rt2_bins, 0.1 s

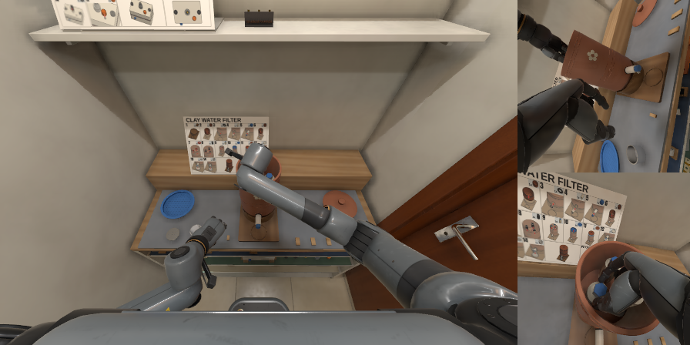R 567 38 332, -3 32 -95, 90 -41 -17, 17, tips 17 23 124, 26 69 125, 6 44 74, -13 40 67. L 365 165 253, 34 30 -89, -81 58 -12, 20, tips 17 -21 124, 26 -72 125, 6 -44 74, -13 -40 66. Base. Head 0 50. Camera 127 0 875, 64 0 -77, 0 -100 0

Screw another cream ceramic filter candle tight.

0 128 128 128 128 128 141 210 128 128 128 128 128 128 128 128 128 128 128 128 128 128 128 128 128 128 201 128 128 128 128 128 128 128 128 128 128 128 128 128 128 128 128 128
